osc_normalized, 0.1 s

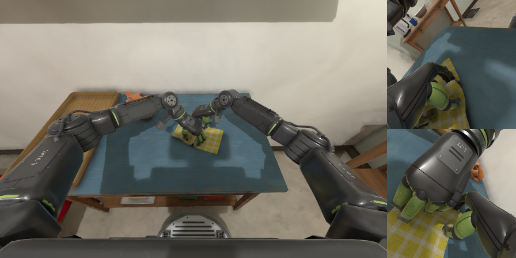R 558 -29 777, 0 1 -100, 35 94 2, 39, tips 15 20 124, 23 75 126, 6 75 125, -10 41 66, -22 39 60. L 469 4 776, 0 -1 -100, 35 94 -1, 43, tips 15 -18 125, 23 -76 126, 6 -76 125, -9 -40 66, -21 -39 60. Base. Head 0 51. Camera 99 0 1330, 62 0 -78, 0 -100 0

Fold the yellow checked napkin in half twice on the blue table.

[0.001, 0.002, -0.001, 0.010, -0.005, 0.001, 0.30, 0.000, -0.012, 0.005, 0.000, -0.006, 0.002, 0.000, 0.000, 0.000, 0.000, -0.006, 0.002, 0.000, 0.000, 0.000, 0.000, 0.000, 0.000, 0.000, 0.000, 0.000, 0.26, 0.000, -0.009, -0.003, 0.000, 0.010, 0.000, 0.000, 0.011, 0.000, 0.000, 0.000, 0.000, 0.000, 0.000, 0.000, 0.000, 0.000, 0.000, 0.000, 0.000]
